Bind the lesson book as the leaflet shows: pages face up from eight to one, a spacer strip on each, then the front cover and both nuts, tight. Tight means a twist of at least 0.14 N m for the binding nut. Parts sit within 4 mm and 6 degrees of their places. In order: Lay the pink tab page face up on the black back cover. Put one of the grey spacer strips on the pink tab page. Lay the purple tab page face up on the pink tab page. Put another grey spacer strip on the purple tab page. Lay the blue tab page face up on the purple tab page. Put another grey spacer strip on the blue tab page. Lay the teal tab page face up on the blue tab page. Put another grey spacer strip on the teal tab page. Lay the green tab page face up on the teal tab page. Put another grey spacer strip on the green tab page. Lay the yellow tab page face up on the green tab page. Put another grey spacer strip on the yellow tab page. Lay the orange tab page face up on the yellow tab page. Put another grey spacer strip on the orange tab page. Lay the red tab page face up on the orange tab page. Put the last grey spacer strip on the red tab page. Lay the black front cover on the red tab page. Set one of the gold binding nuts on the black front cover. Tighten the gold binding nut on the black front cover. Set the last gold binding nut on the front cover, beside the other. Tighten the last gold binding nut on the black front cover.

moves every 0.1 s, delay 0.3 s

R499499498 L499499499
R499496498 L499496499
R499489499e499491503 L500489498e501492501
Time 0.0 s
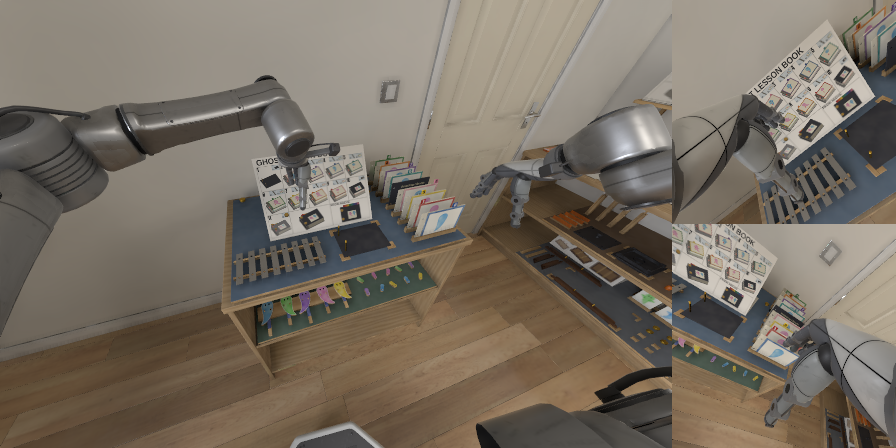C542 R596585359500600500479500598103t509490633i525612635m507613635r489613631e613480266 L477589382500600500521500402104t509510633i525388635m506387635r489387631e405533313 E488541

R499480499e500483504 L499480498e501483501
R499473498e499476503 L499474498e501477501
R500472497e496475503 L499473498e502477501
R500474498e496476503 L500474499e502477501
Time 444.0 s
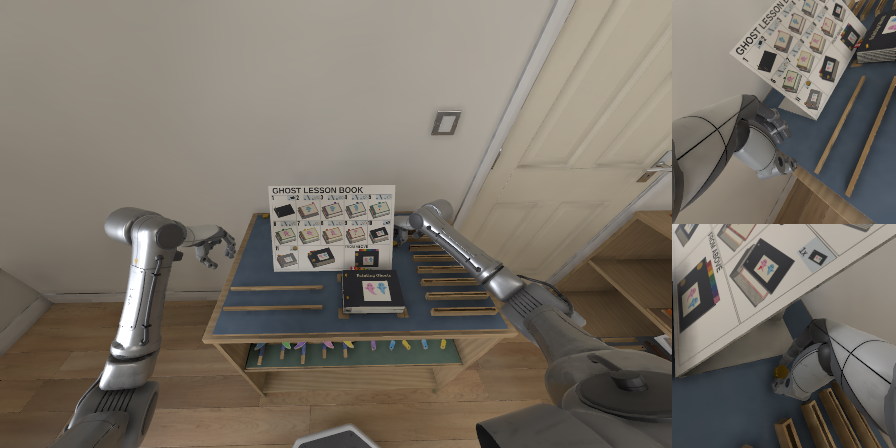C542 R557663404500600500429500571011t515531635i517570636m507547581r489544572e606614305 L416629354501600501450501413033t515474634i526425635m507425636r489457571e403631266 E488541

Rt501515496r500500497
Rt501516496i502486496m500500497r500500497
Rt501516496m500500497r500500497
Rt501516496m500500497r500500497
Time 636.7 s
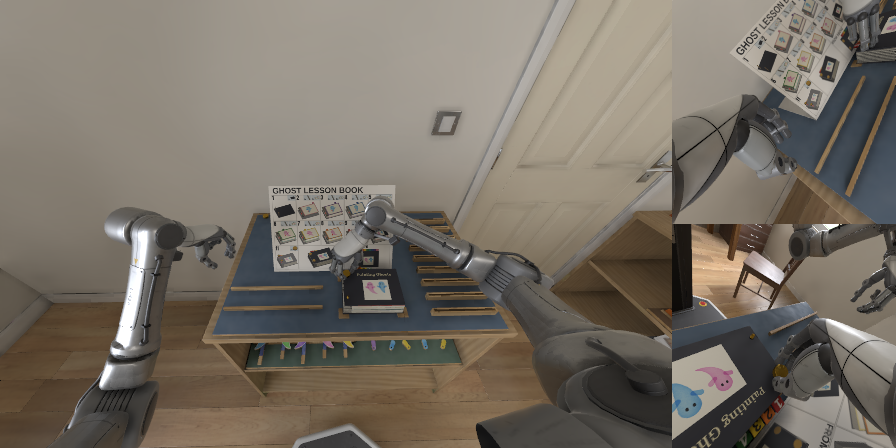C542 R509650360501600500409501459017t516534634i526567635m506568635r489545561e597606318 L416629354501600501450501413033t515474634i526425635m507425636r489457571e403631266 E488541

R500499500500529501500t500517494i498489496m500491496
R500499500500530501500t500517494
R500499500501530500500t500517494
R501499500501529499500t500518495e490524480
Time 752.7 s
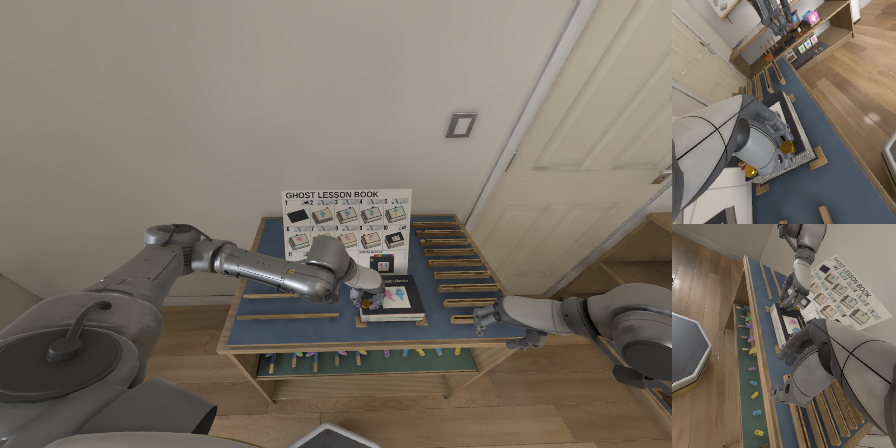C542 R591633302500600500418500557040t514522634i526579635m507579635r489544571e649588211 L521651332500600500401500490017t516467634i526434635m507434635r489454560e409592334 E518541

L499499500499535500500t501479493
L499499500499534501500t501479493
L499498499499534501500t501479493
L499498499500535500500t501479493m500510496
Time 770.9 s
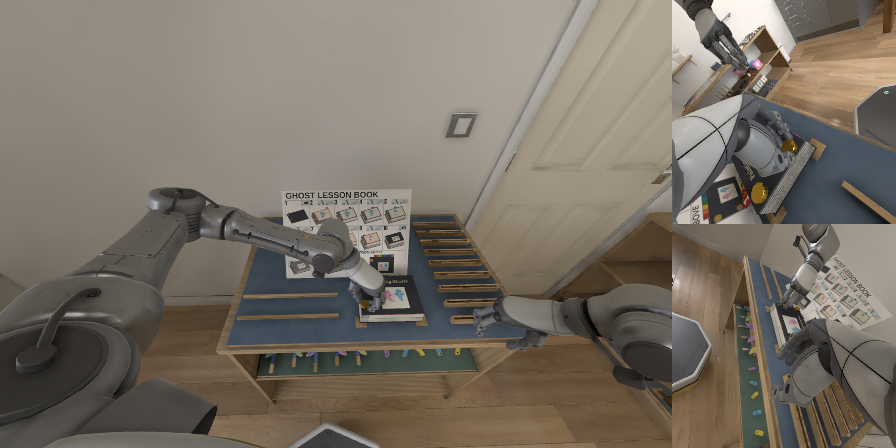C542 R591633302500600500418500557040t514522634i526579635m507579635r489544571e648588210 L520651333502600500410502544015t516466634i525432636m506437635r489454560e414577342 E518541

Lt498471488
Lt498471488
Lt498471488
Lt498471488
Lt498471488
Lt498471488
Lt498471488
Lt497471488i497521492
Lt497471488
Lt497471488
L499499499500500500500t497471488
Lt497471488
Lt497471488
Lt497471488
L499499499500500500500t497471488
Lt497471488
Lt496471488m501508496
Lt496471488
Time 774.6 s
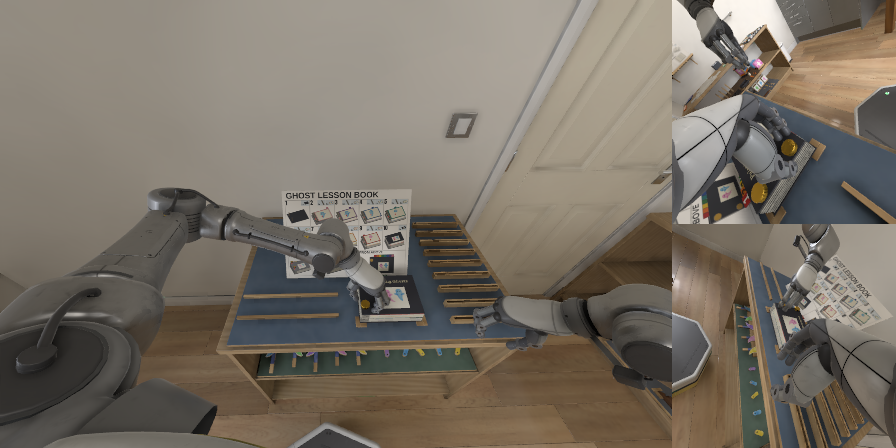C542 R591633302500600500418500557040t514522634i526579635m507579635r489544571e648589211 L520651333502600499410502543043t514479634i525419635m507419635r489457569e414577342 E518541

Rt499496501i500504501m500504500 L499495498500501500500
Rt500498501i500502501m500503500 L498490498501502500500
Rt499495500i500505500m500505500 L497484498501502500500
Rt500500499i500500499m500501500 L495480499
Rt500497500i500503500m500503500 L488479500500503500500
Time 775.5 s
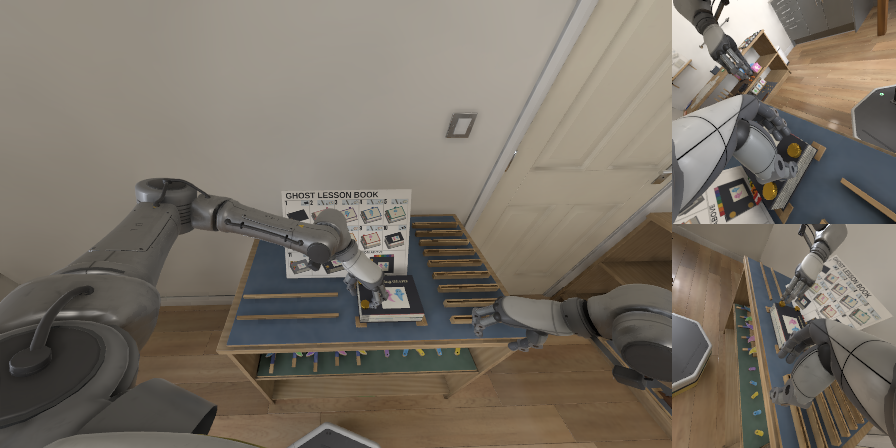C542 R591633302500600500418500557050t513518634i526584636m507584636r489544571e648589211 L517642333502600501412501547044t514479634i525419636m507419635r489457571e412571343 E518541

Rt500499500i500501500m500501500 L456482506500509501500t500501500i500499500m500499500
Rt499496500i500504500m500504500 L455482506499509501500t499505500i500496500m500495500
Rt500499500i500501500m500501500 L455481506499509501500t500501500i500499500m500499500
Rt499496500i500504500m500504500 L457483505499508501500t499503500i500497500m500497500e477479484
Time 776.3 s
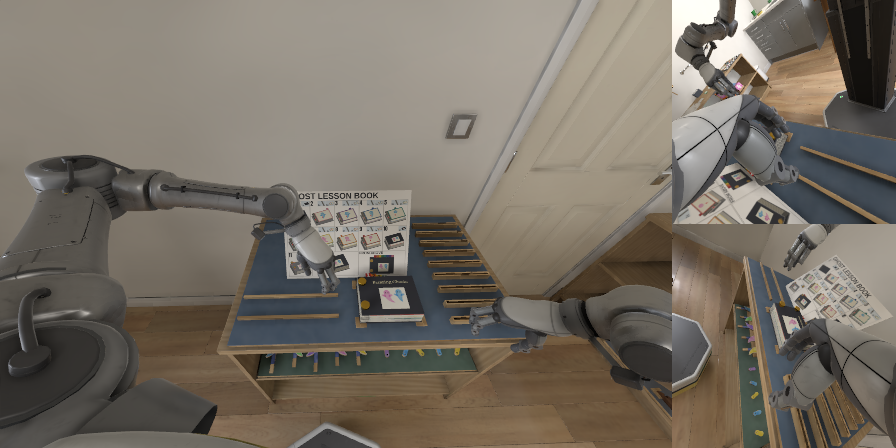C542 R591635302500600500418500557064t512511634i526591636m507591636r489544571e648590210 L484629338501600500424501565058t513486634i525412636m507412635r489457571e389556332 E518541

Rt498489500i500510500m500511500 L486495501500503501500t498511500i500490500m500490500
Rt499491499i500508500m500510500 L492496501500502501500t498511500i500490500m500489500
Ri500505499 Lt498510500i500490500m500490500
Lt499509499i500493500m500490500
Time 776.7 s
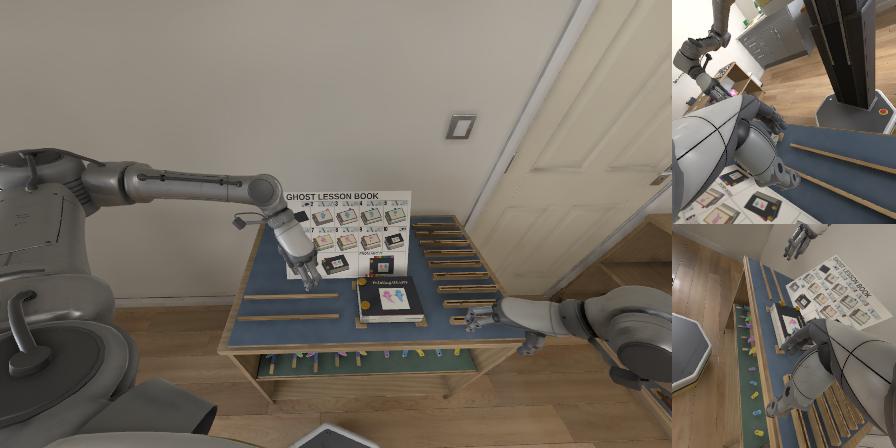C542 R591634302500600500418500557091t510497634i526605636m507605636r489544571e648589210 L474625340501600500429501570076t511495634i525403636m507403636r489457571e383550327 E518541

Lt499506499i500495499
Li500497499
hold
hold
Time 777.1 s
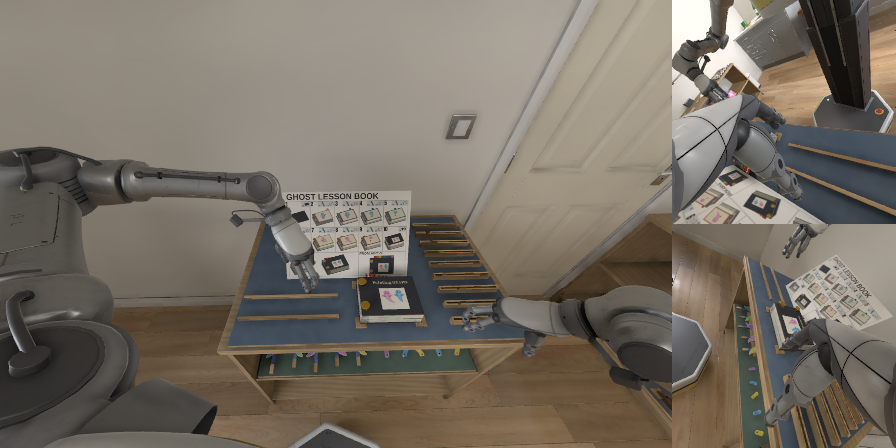C542 R591634302500600500418500557103t509490633i526609636m507613636r489544571e648589210 L473624340500600500429500571102t509508634i526390636m507389636r489457571e382549326 E518541

hold
hold
hold
hold
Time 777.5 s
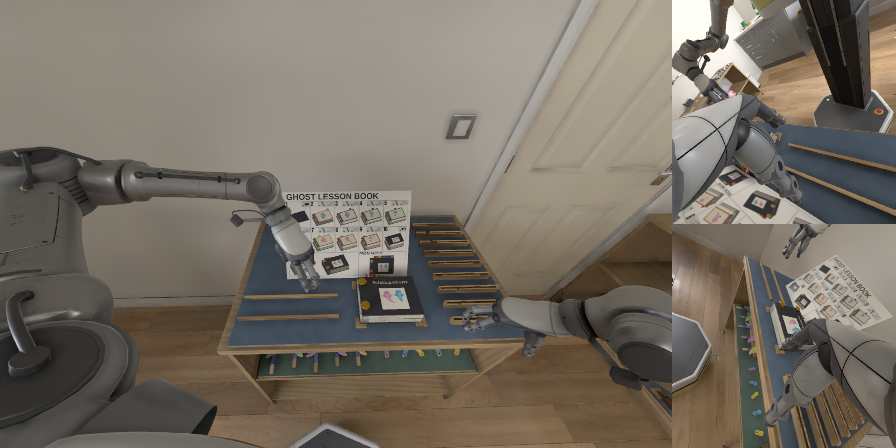C542 R591634302500600500418500557103t509490633i526609636m507613636r489544571e648589210 L473624340500600500429500571104t509510633i525391636m507388636r489457571e382549326 E518541

hold
hold
hold
hold
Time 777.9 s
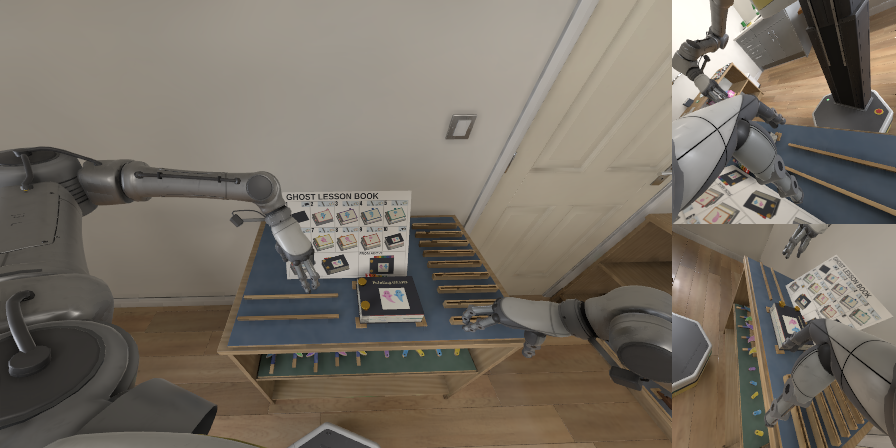C542 R591634302500600500418500557103t509490633i526609636m507613636r489544571e648589210 L473624340500600500429500571104t509510633i525391636m507388636r489457571e382549326 E518541

done
